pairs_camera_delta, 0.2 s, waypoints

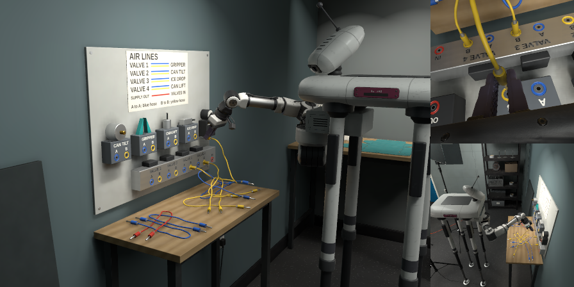R -36 -33 2011, -49 75 45, -51 17 -84, 14. Base. Camera 1491, 0 -98 -19

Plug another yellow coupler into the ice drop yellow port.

position x=-14 y=-3 z=+10 rotation rx=+0.1 ry=+0.1 rz=+0.1 grip=-13 | base forward=+0 left=+0 turn_left=+0.0
